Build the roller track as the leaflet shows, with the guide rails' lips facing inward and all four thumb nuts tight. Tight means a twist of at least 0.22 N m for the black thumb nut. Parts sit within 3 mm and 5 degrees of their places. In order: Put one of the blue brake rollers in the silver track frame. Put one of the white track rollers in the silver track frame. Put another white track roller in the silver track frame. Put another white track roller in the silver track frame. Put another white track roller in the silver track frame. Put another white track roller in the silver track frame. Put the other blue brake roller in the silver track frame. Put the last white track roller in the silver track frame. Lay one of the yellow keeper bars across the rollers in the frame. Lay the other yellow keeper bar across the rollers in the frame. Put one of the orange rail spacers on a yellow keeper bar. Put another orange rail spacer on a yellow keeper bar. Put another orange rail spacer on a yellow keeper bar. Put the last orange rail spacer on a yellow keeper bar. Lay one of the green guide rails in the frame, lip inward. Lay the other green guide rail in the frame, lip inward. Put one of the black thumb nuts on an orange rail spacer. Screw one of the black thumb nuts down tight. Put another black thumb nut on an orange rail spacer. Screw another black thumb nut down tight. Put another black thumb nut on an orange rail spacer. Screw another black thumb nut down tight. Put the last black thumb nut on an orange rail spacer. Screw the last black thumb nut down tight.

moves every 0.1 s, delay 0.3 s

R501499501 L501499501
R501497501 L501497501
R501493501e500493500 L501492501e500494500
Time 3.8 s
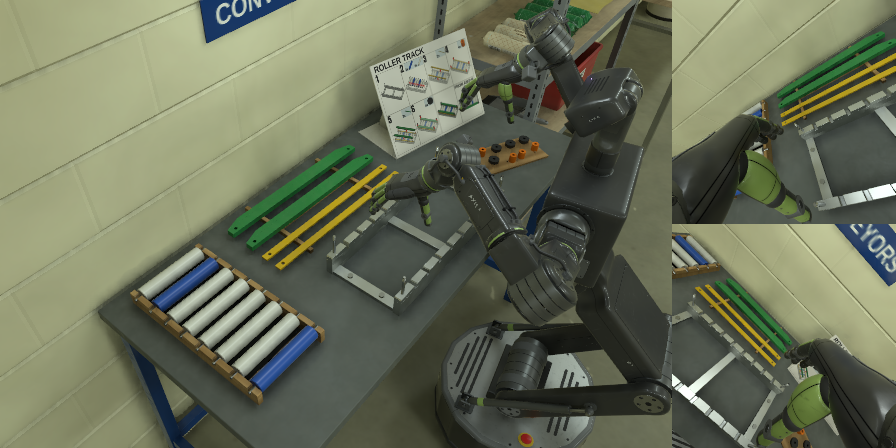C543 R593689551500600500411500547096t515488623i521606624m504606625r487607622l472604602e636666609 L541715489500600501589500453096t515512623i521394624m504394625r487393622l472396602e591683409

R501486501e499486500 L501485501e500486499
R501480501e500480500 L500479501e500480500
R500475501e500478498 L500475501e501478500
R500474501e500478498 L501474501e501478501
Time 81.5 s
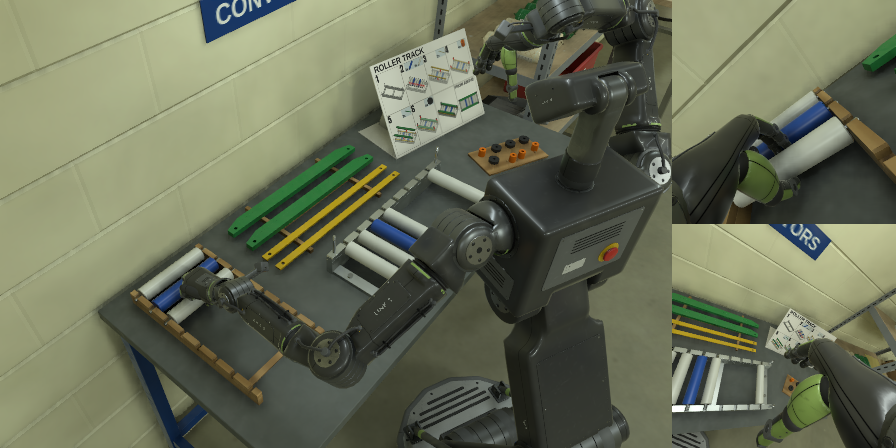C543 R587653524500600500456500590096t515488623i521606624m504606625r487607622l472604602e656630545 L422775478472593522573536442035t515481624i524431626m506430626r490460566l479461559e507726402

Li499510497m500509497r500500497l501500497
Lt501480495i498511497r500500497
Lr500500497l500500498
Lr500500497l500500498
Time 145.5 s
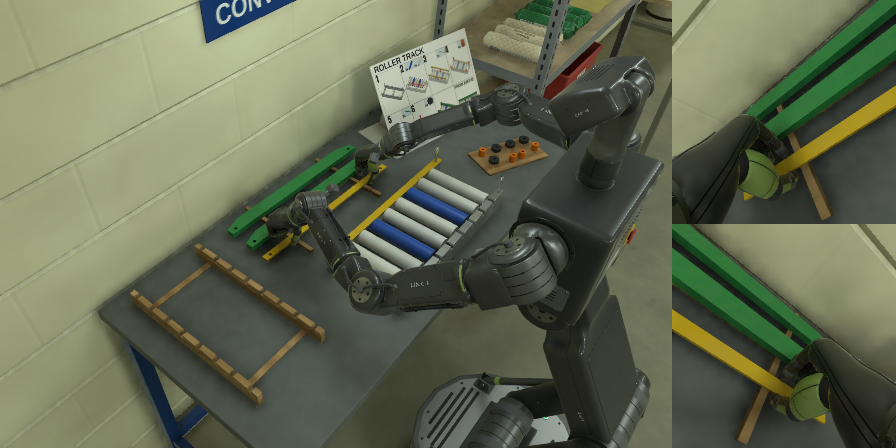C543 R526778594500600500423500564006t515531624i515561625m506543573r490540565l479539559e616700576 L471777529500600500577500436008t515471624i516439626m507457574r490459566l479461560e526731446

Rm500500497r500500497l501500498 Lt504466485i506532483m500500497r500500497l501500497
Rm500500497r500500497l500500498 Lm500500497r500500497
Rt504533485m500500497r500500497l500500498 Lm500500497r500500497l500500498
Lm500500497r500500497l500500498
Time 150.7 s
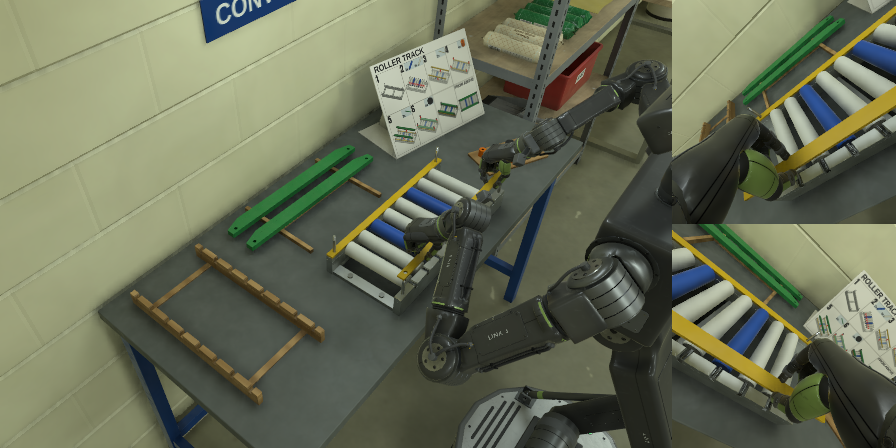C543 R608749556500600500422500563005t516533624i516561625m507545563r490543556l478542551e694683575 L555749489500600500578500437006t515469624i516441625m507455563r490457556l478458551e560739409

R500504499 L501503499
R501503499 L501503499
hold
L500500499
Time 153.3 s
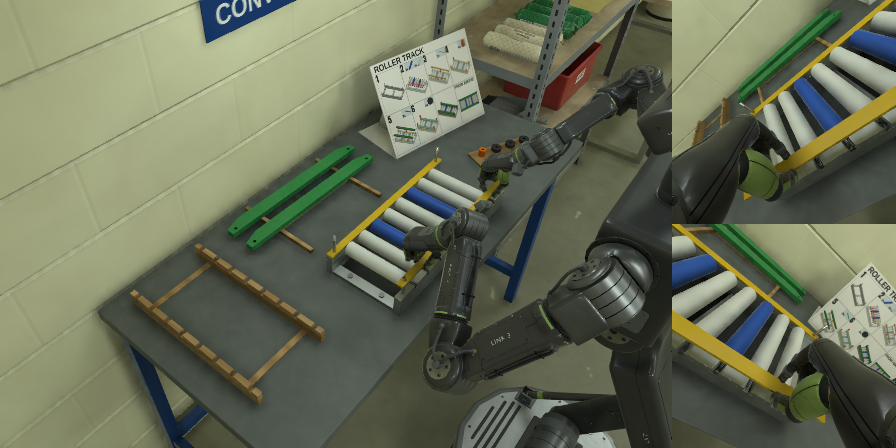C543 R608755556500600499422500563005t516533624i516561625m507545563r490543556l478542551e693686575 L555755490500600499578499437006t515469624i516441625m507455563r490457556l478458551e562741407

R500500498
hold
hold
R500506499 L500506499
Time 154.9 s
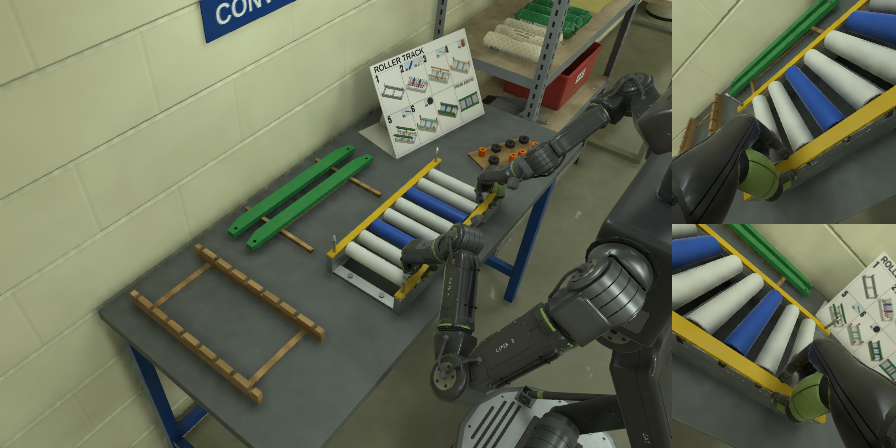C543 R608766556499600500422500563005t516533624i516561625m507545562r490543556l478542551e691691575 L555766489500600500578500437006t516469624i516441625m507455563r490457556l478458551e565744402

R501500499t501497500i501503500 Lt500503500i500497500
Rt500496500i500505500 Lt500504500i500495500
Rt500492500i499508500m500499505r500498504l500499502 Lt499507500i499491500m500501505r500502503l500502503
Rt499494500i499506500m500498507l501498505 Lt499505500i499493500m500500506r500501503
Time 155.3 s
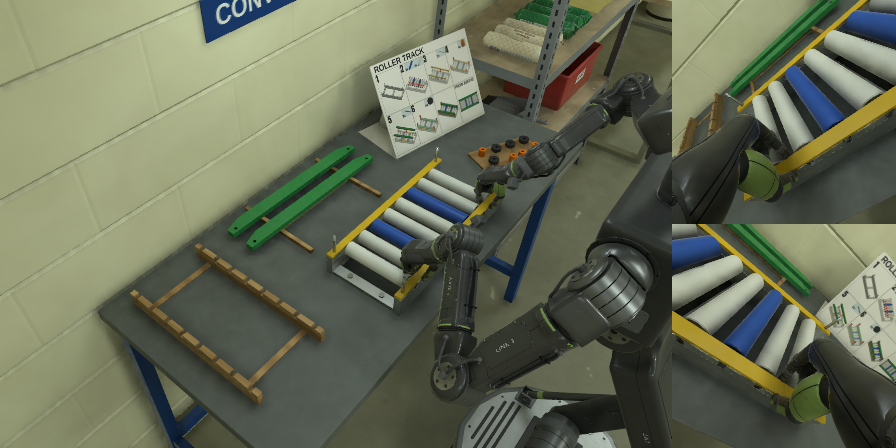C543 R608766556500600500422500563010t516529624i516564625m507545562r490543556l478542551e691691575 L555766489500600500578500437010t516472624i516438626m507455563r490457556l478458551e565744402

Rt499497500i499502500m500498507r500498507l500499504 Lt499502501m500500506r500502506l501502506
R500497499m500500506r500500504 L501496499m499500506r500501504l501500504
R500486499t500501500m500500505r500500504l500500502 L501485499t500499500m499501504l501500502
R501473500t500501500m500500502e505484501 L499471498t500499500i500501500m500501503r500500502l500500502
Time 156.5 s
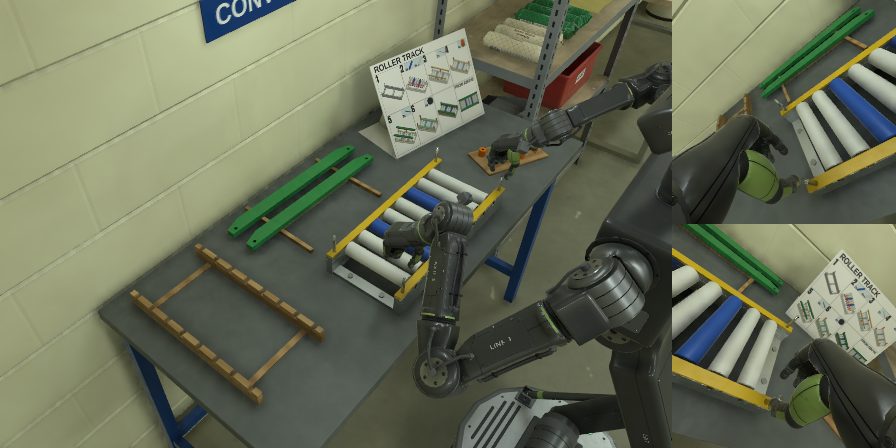C543 R621746575499600499436500577017t515524624i515569625m506543574r490540566l478540559e709683572 L537734474500600500583500444017t515476625i515431626m506457574r490459565l478460559e554730397

R535498549501515499500 L460461467500495500500
R534499548501515500500 L463466469500495500500
R535500548501515500500 L473482477
R534501547500515500500 L485499487500499500500
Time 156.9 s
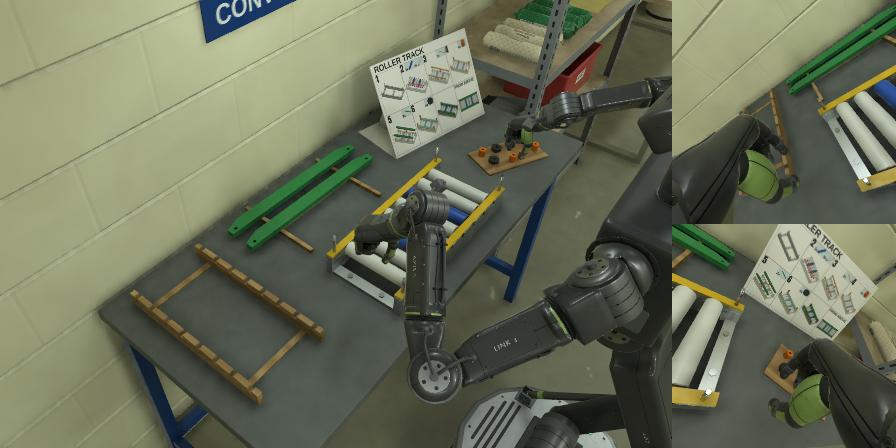C543 R636746596500600500455500589017t515524624i515569625m506543574r490540566l479539560e722685567 L520717460500600500587500450017t515476625i515431626m506457574r490460566l479461560e548714386

R534501548500515500500 L494504494
R534501548501516500500
R534507546501517499500
R532515544501517499500
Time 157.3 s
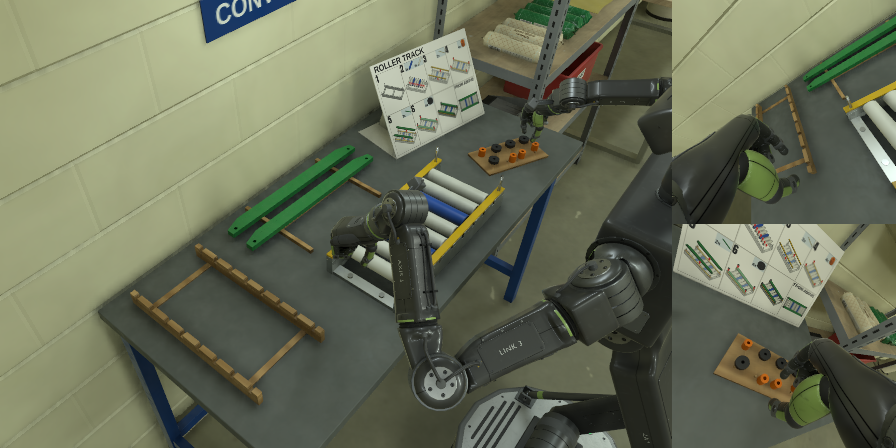C543 R650747618499600499476501597017t515524624i515569625m506543574r490540566l479539560e727686565 L514716455501600500588500452017t515476625i515431626m506457574r490460566l479461560e549711382

R525528535501512500500
R518538525501506500500
R510538513e487503508
R504532504e488502506
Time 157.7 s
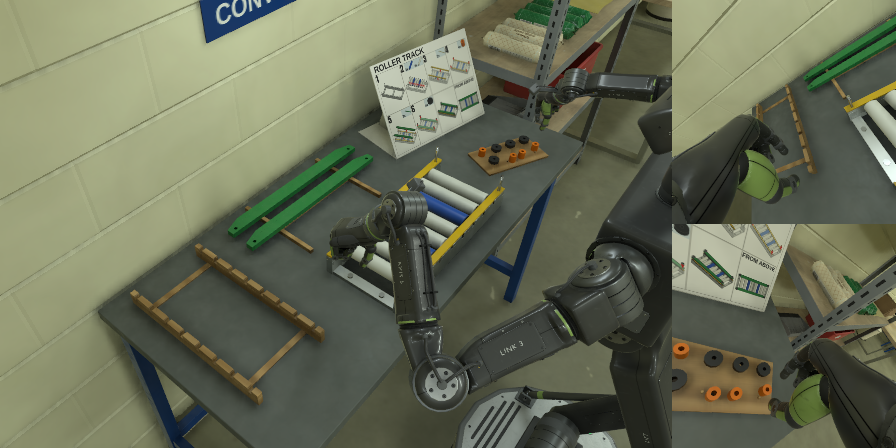C543 R662756636500600499497501600017t515524624i515569625m506543574r490540566l479539560e724687566 L514716455500600500588500452017t515476625i515431626m506457574r490460566l479461560e549711382

R500517500
R500505498
hold
hold
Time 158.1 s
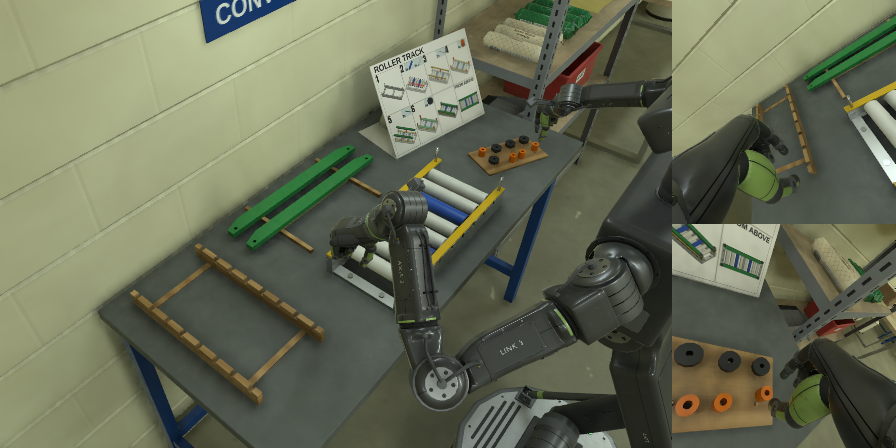C543 R664767638500600500497500600017t515524624i515569625m506543574r490540566l479539560e719688569 L514716456500600500588500452017t515476625i515431626m506457574r490460566l479461560e549711382

hold
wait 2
R499499498
hold
hold
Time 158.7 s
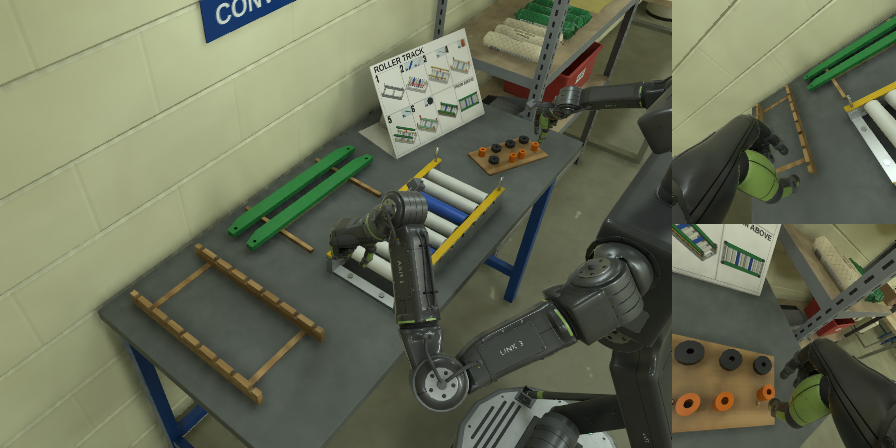C543 R664767638500600500497500600017t515524624i515569625m506543574r490540566l479539560e719688569 L514716455500600500588500452017t515476625i515431626m506457574r490460566l479461560e549711382

hold
R501508499t500499500i500501500
R501516499
R500519498
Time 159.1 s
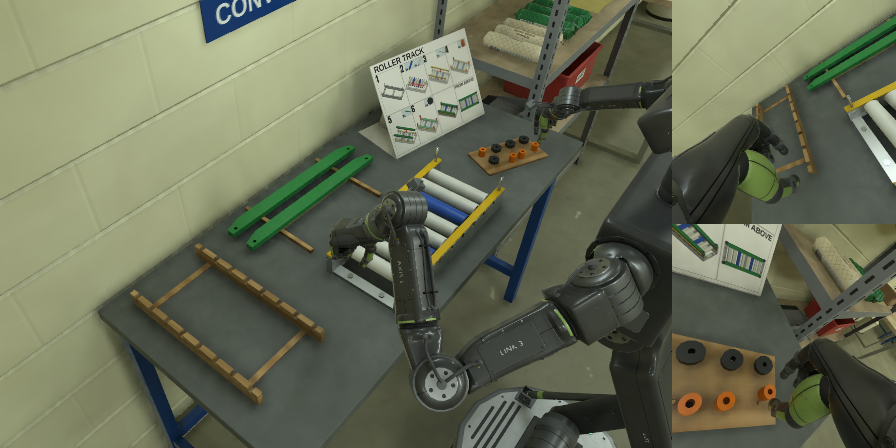C543 R663768638500600500497500600017t515524624i515569625m506543574r490540566l479539560e719688569 L514716455500600500588500452017t515476625i515431626m506457574r490460566l479461560e549711382

R499516498
R500509499
hold
hold
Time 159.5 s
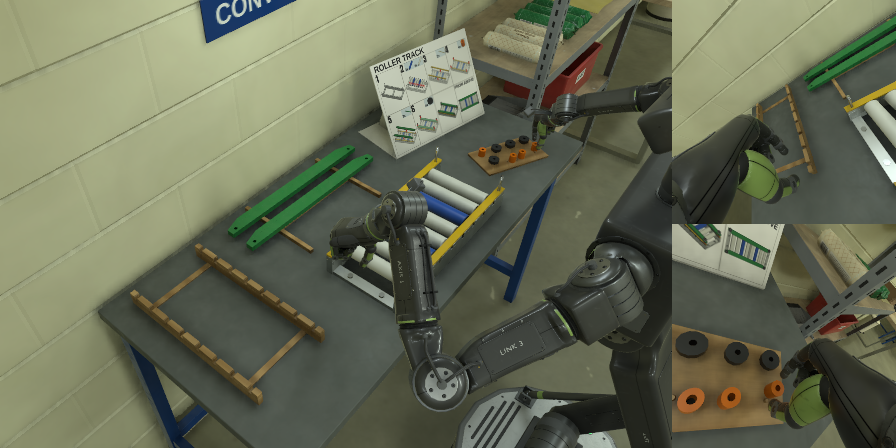C543 R663775638500600500497500600018t515523624i515570625m506543574r490540566l479539560e716690570 L514716456500600500588500452017t515476625i515431626m506457574r490460566l479461560e549711382

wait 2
Rt500505500i500495500
hold
Rt500505500i500495500
Rt500504500i500495500
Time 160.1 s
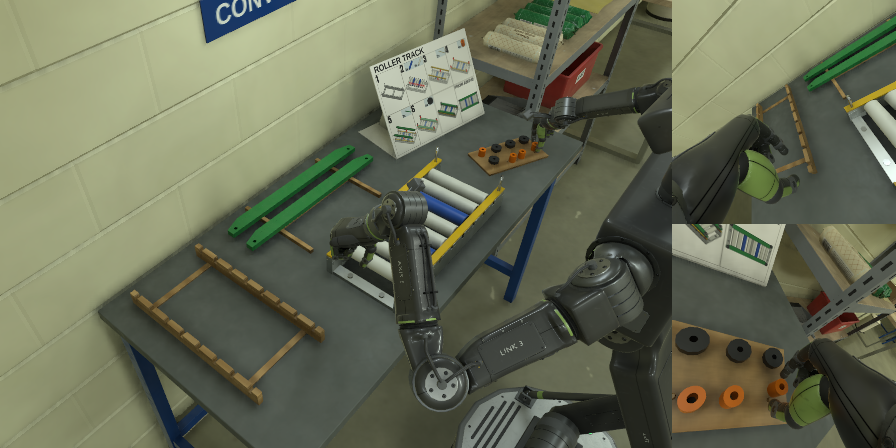C543 R664776638500600500497500600017t515524624i515569625m506543574r490540566l479539560e716690570 L514716455500600500588500452017t515476625i515431626m506457574r490460566l479461560e549711382

Rt500504500i500495500
Rt500504500i500495500
Rt500502499i500496499
R500499499t501510497i502489496m500500498r500501498l500500498
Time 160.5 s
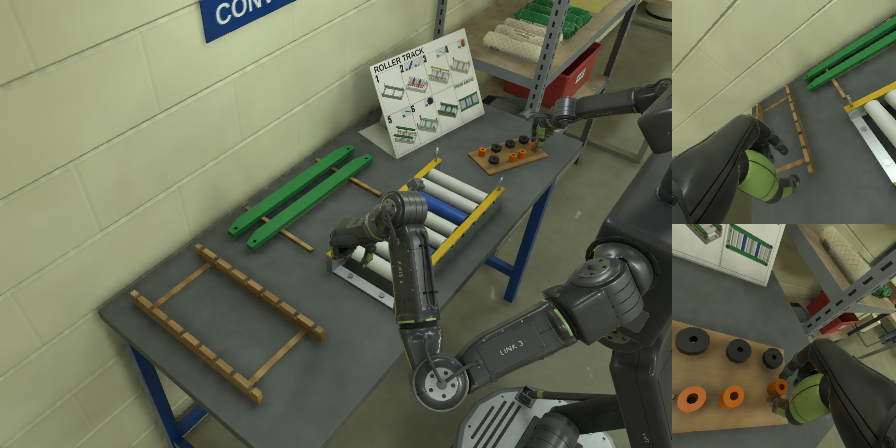C543 R664776638500600500497500600009t515530624i516564626m506543574r490540566l479539560e716690570 L514716455500600500588500452017t515476625i515431626m506457574r490460566l479461560e549711382

Rt502517494i503483493m500500497r500500497
Rt502520493i503482493m500500497r500500497l501500497
R500496499m500500497r500500497
R500485499m500500497r500500497l501501497
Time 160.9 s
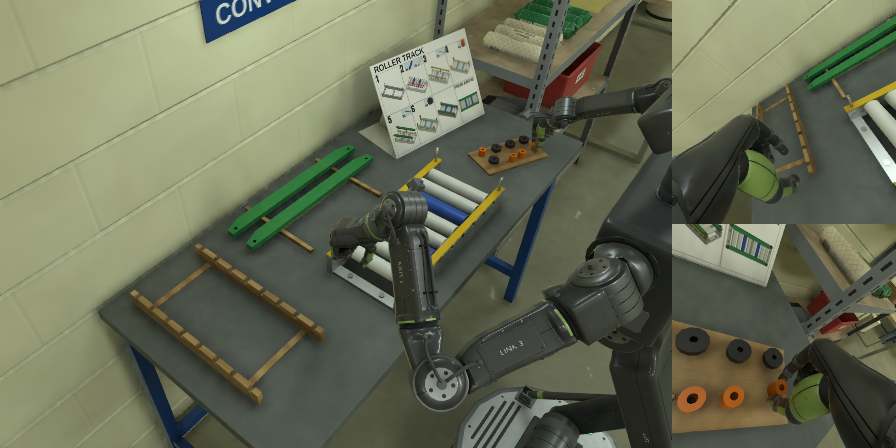C543 R663776638500600500497500600006t515531624i516561625m506543573r490540564l479539558e716690570 L514716455500600500588500452017t515476625i515431626m506457574r490460566l479461560e549711382

R498472498m500500497r500500497
R484467491m500500497r500500497l500500498
R467468484m500500497r500500497l500500498
R453472481
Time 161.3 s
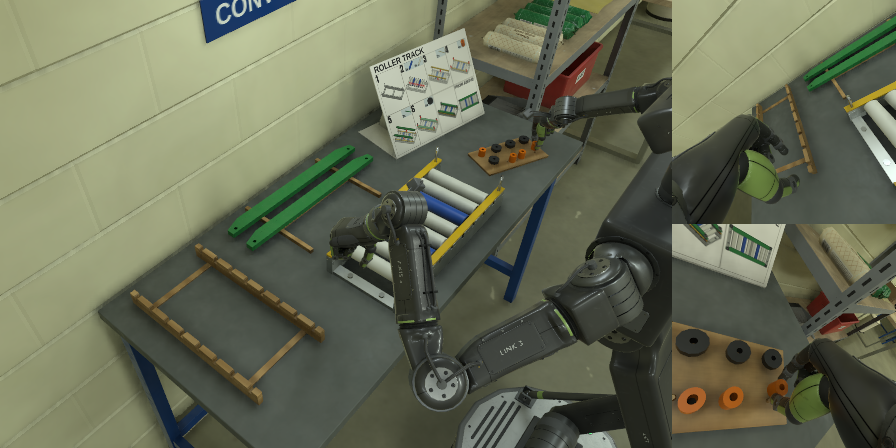C543 R663772638500600500497500600006t515531624i516561625m506544569r490540561l479539555e718689569 L514716456500600500588500452017t515476625i515431626m506457574r490460566l479461560e549711382

R445477478m500500497r500501498l500501498e470492511 Le500501501
R443480477e463492512
R444481477e462492510
R443481476m500501498r499501499l500501499e456492509
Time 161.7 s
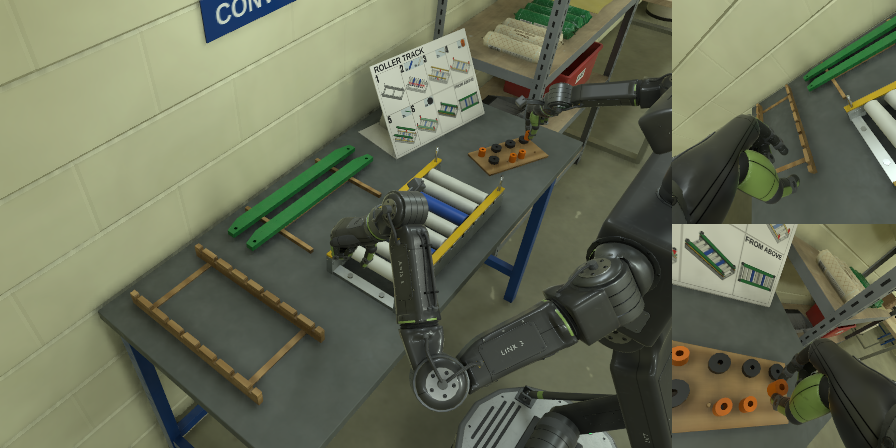C543 R645759630500600500497500600006t515531624i516561625m506544566r491540558l479540553e711686572 L514716455500600500588500452017t515476625i515431626m506457574r490460566l479461560e549711382

R443481476
R443482476
R443483477r500501499
R442483477
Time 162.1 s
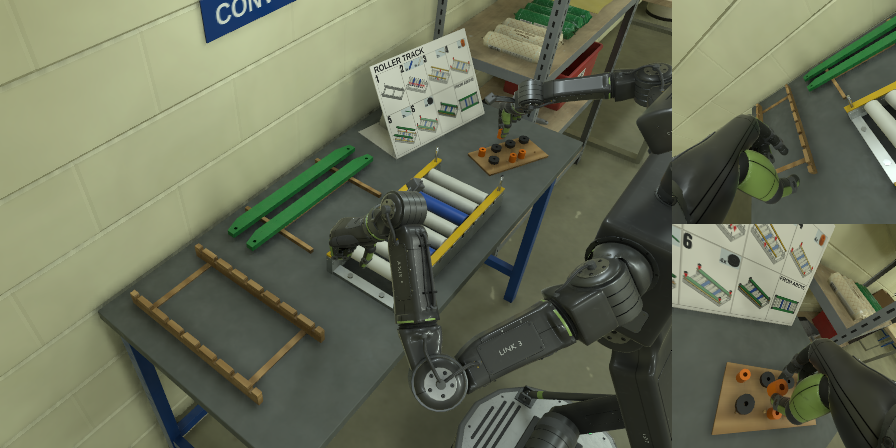C543 R623752621500600500497500600006t515531624i516561625m506544563r490541557l478541552e693683575 L514716455500600500588500452017t515476625i515431626m506457574r490460566l479461560e549711382

R444484477
R445486477
R447491478
R461500483
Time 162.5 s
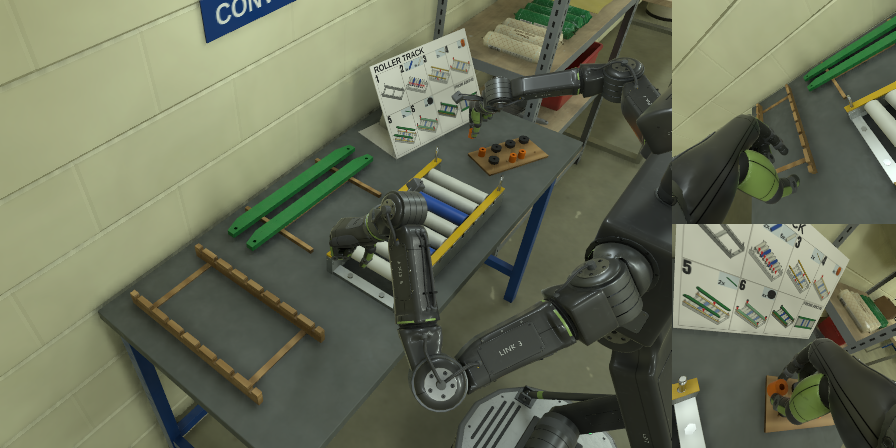C543 R595744610500600500497500600006t515531624i516561625m506545563r490542556l478541551e671680574 L513716455500600500588500452017t515476625i515431626m506457574r490460566l479461560e549711382

R478508490
R492508496
hold
hold
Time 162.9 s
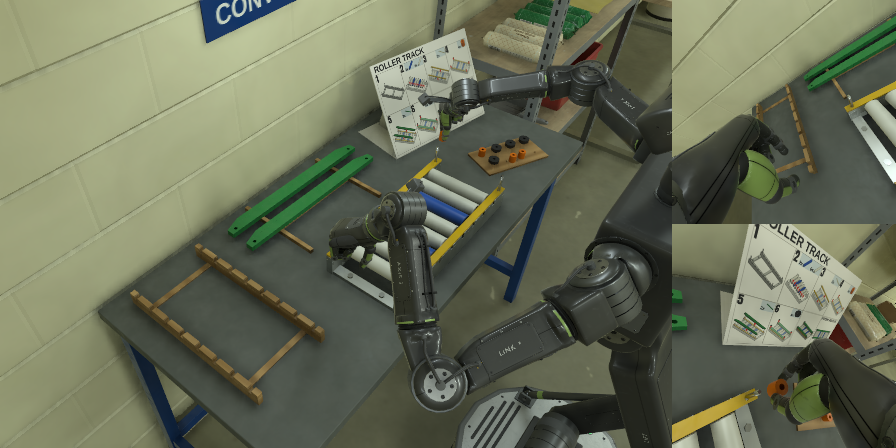C543 R578744602500600500497500600006t515531624i516561625m506545563r490542556l478541551e654681568 L513716455501600500588500452017t515476625i515431626m506457574r490460566l479461560e549711382

hold
hold
hold
R502499500
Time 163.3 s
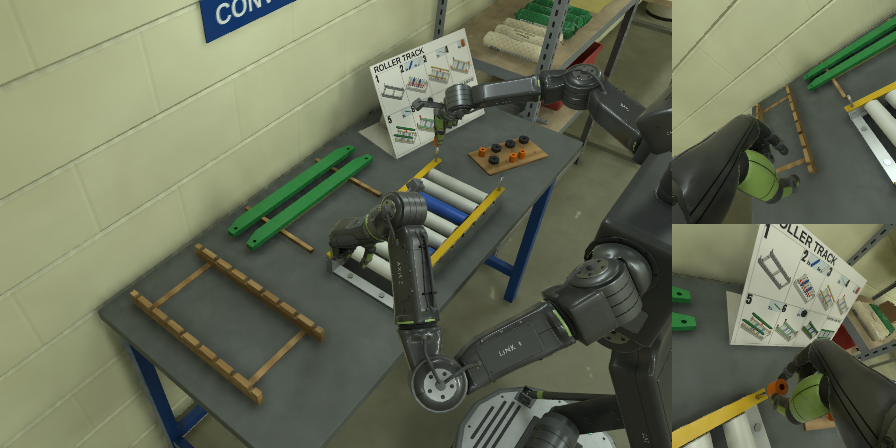C543 R577745602500600500497500600006t515531624i516561625m506545563r490542556l478541551e654682568 L514716455500600500588500452017t515476625i515431626m506457574r490460566l479461560e549711382

hold
R502499501
hold
Rt503519494r500501500
hold
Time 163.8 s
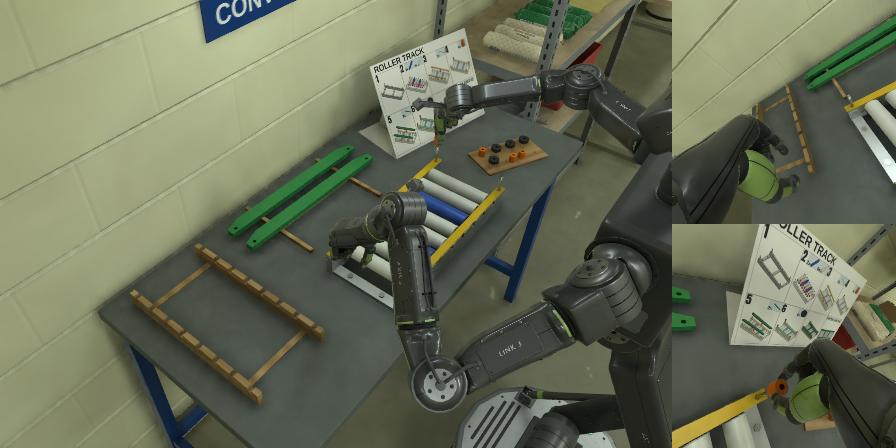C543 R577745603500600500497500600006t515531624i516561625m506545563r490542556l478541551e654682568 L513716455500600500588500452017t515476625i515431626m506457574r490460566l479461560e549711382

R502501499
R503504499
R503506499
R502505499
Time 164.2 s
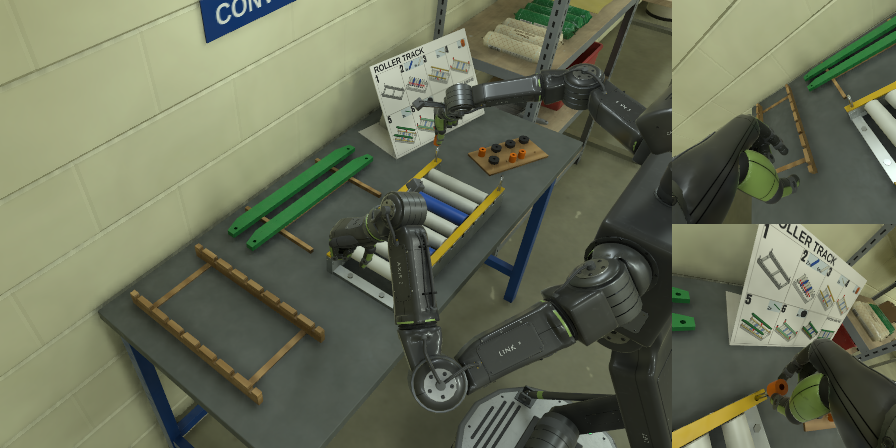C543 R577746602500600500497500600006t516531624i516561625m506545563r490543556l478541551e654682568 L513716455500600500588500452017t515476625i515431626m506457574r490460566l479461560e549711382

R502505499
R502505499
R502504500
hold
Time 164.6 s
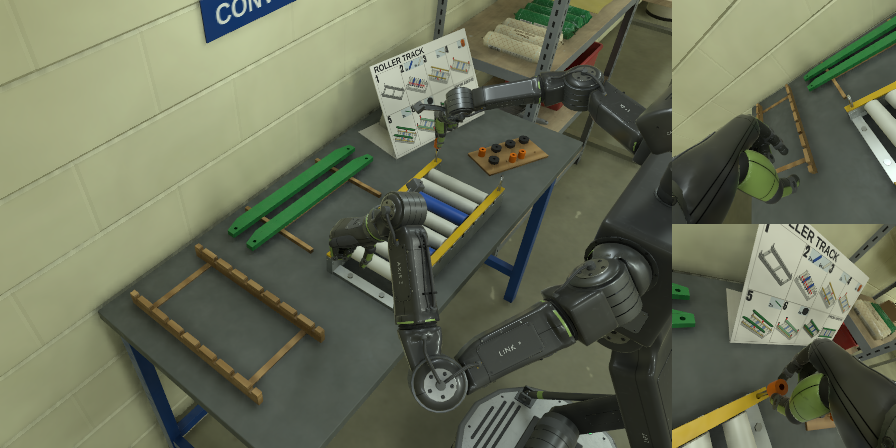C543 R578749602500600500497500600006t516531624i516561625m506545563r490543556l478541551e654683568 L513716455500600500588500452017t515476625i515431626m506457574r490460566l479461560e549711382

hold
R501499499
hold
R501503500
R501511500
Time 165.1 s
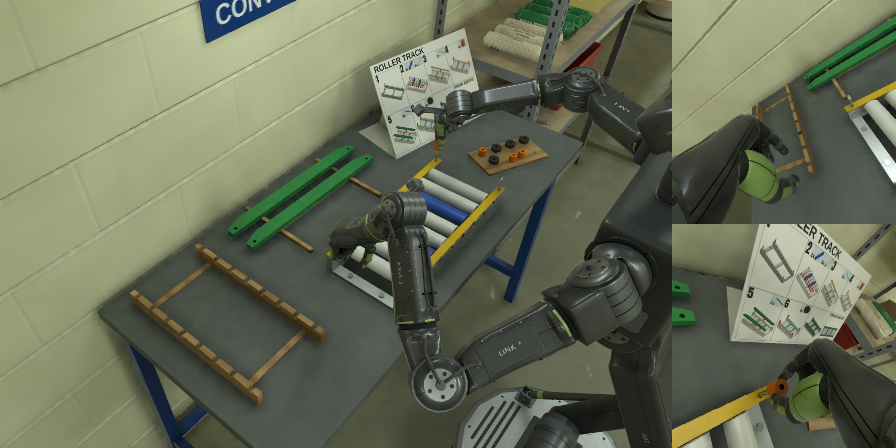C543 R578750602500600500497500600006t516531624i516561625m506545563r490543556l478541551e654684568 L513716455500600500588500452017t515476625i515431626m506457574r490460566l479461560e549711382

R501517499
R502520499
R501519499
R501516499
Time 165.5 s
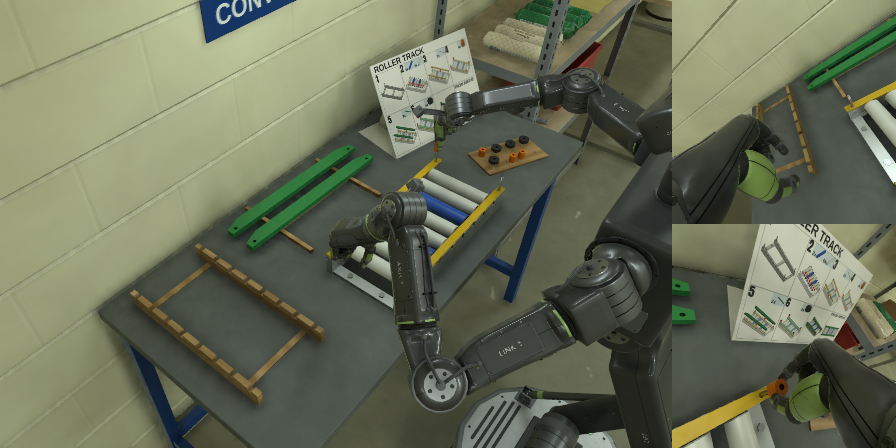C543 R578753602500600500497500600006t516531624i516561625m506545563r490543556l478541551e653686568 L513716455500600500588500452017t515476625i515431626m506457574r490460566l479461560e549711382

R501510499
R502504500
hold
hold
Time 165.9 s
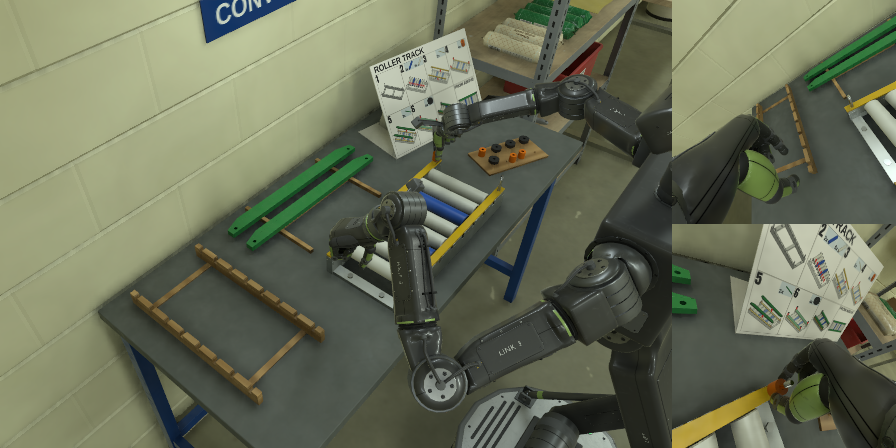C543 R578761602500600500497500600006t516532624i516561625m506545563r490543556l478541551e652690568 L513716455500600500588500452017t515476625i515431626m506457574r490460566l479461560e549711382

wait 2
Rt502514496i502486496
Rt501505499i501495499
Rt500499500i500501500
Rt500497500i500503500
Rt500495500i500505500
Rt500493500i500507500m500499505r500499502l500499501
Ri499505500m500499506r500498506l500498505
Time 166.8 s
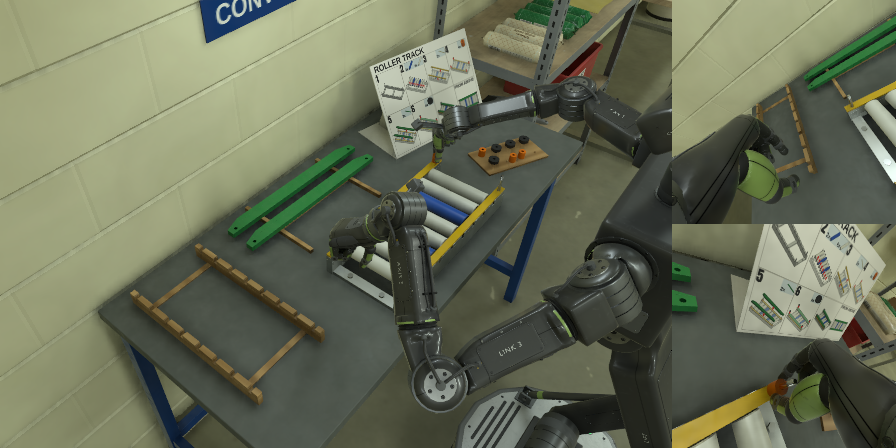C543 R578761602500600500497500600010t516530624i516564625m506545563r490543556l478541551e652690568 L513716455500600500588500452017t515476625i515431626m506457574r490460566l479461560e549711382

Rm500500506r500499504l500499504
R501497499t499499500m500500503l500499503
R501488499m500500504r500500502l500500502
R502477500m500500504
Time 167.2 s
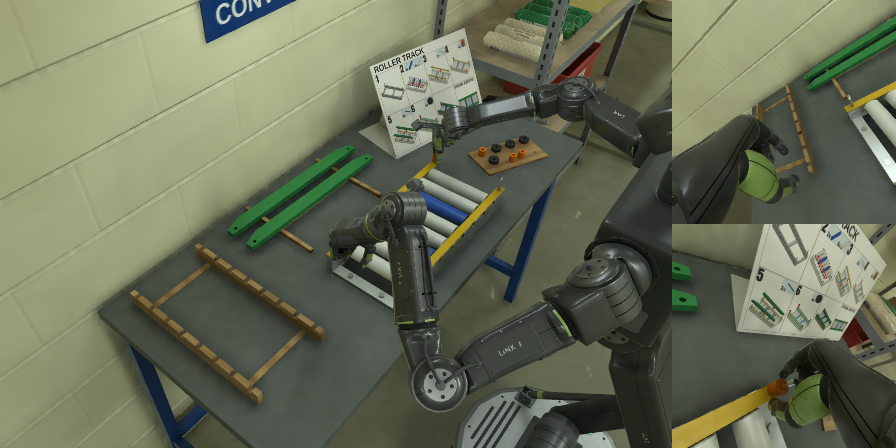C543 R578762602500600500497500600018t516523624i516570625m506544568r490541560l478540554e653690568 L513716455500600500588500452017t515476625i515431626m506457574r490460566l479461560e549711382

R503468501r500500502l501500502
R507466502m500500503r500500502
R524476507r500500502l501500502
R544491514m500500501r500500502
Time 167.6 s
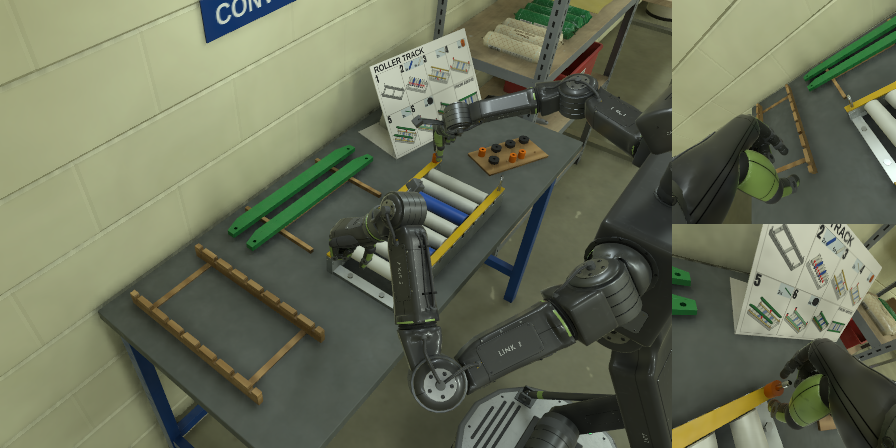C543 R578755602500600500497500600019t515523624i515570625m506543572r490541563l478540557e654686568 L513716455500600500588500452017t515476625i515431626m506457574r490460566l479461560e549711382

R555502519
R557507519r500499501e550497509
R557510518 Le499499501
R556511517
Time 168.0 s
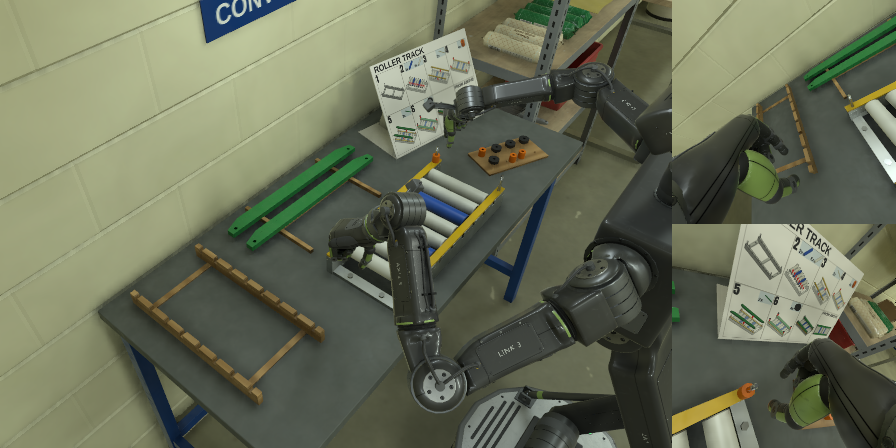C543 R594748608500600500497500600019t515523624i515570625m506543574r490541565l479539559e670682574 L513716455501600500588500452017t515476625i515431626m506457574r490460566l479461560e549711382

R555510517
R555514517
R555513518
R555514517
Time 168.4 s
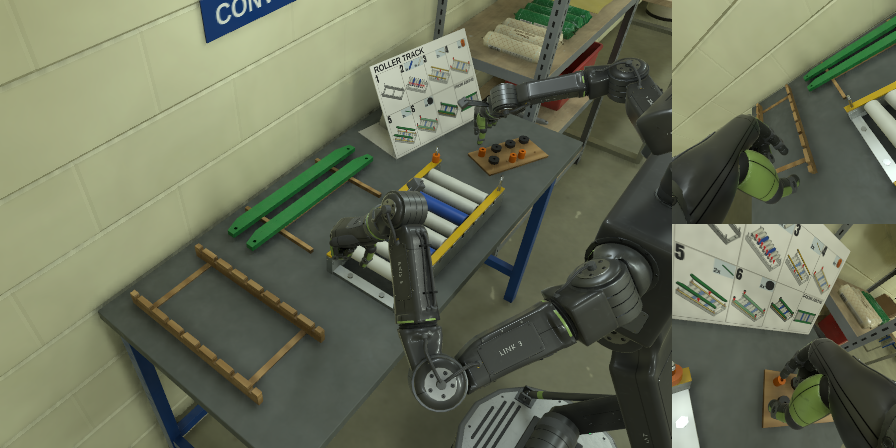C543 R615752615500600500497500600019t515523624i515570625m506543574r490540566l479539559e691682575 L514715455500600500588500452017t515476625i515431626m506457574r490460566l479461560e549711382

R553516517
R549518516
R535518511
R521518506
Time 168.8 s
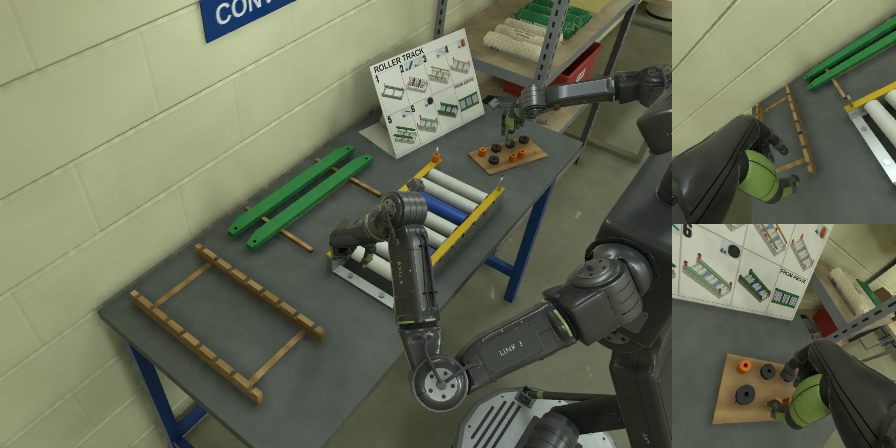C543 R641760624500600500497500600019t515523624i515570625m506543574r490540566l479539559e709686572 L514716455500600500588500452017t515476625i515431626m506457574r490460566l479461560e549711382

R509511502
hold
hold
hold
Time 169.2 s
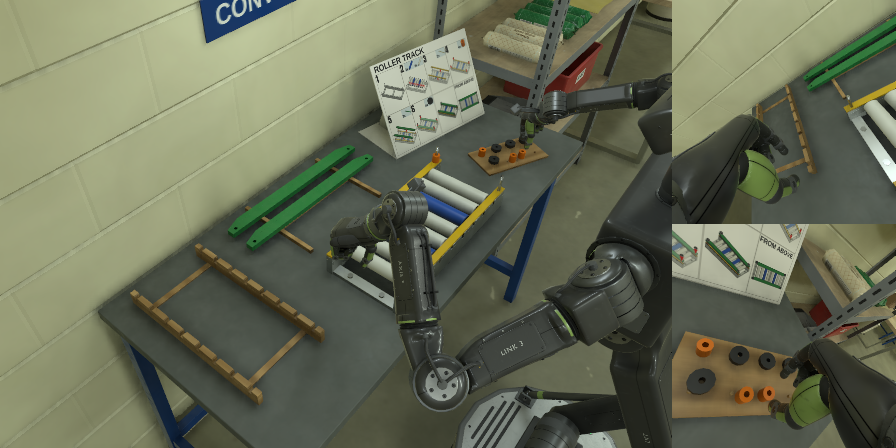C543 R651767628500600500497500600019t515523624i515570625m506543574r490540566l479539559e715688570 L514716455500600500588500452017t515476625i515431626m506457574r490460566l479461560e549711382

hold
hold
hold
R499499499
hold
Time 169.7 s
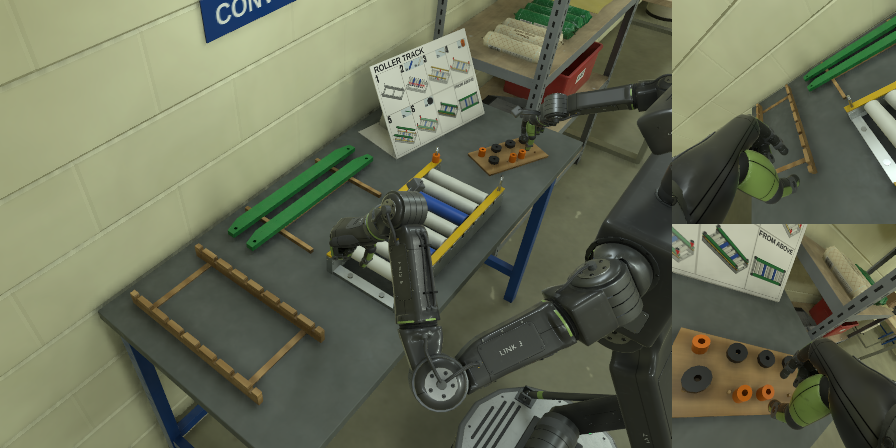C543 R651767628500600500497500600019t515523624i515570625m506543574r490540566l479539559e715688570 L514716455500600500588500452017t515476625i515431626m506457574r490460566l479461560e549711382

hold
hold
R500508498
R500518497
R500521498
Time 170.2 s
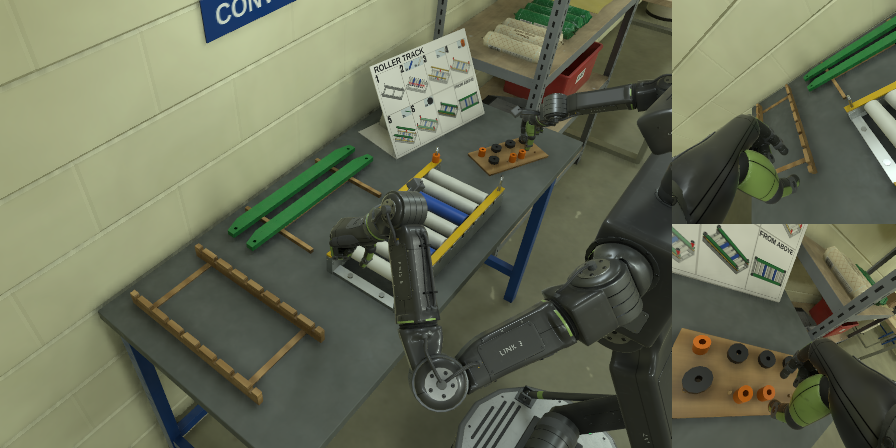C543 R651767628500600500497500600019t515523624i515570625m506543574r490540566l479539559e715688571 L514716455500600500588500452017t515476625i515431626m506457574r490460566l479461560e549711382

R500518499
R500510499
hold
hold
